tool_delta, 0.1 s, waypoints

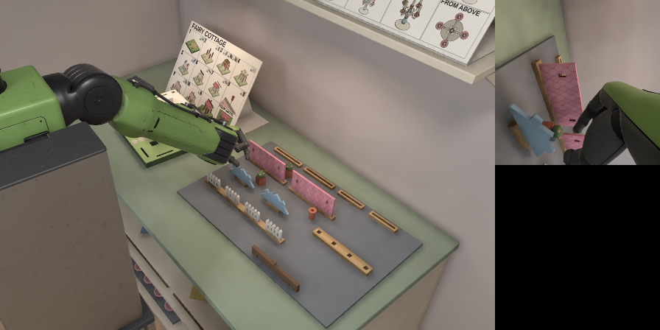R -11 937 1146, 53 65 -54, 75 -7 66, 14, tips 15 27 124, 16 68 126, 6 44 74, -10 40 66. Base. Camera 1859, 1 64 77, 100 -1 0

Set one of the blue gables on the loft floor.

R525498519500500500501t500500500i500499500m500500500r500500500
